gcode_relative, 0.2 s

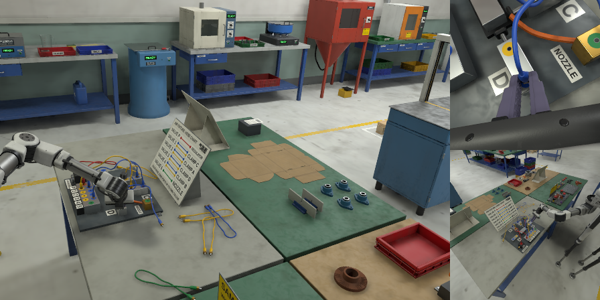R 694 333 67, 12 64 -76, 98 -19 0, 13. Base. Camera 550 -1113 1003, 35 83 -43, 93 -36 5

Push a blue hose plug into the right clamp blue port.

G91 G1 X-0.5 Y-0.2 Z4.6 A0.0 B0.0 C0.0 S0.4
